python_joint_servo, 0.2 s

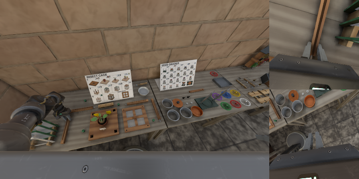R joints 67 126 -86 129 -50 0 94, 208 -601 356, 34 0 -94, 0 -100 0, 11. L joints 56 37 -133 23 -45 42 -69, 413 604 19, -25 -5 -97, -21 98 0, 21. Torso joints 938. Base. Head 0 52. Camera 125 0 827, 62 0 -79, 0 -100 0
right.servo_j([1.162, 2.197, -1.501, 2.255, -0.867, -0.004, 1.644])
right.gripper.move(0.011)
left.servo_j([0.984, 0.638, -2.322, 0.394, -0.789, 0.729, -1.210])
left.gripper.move(0.021)
torso.move(0.938)
base.move(0.000, 0.000, 0.000)
head.move(0.001, 0.906)

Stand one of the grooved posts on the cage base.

right.servo_j([1.164, 2.198, -1.506, 2.255, -0.864, -0.006, 1.643])
left.servo_j([1.046, 0.717, -2.195, 0.530, -0.903, 0.584, -1.295])
left.gripper.move(0.009)
torso.move(0.939)
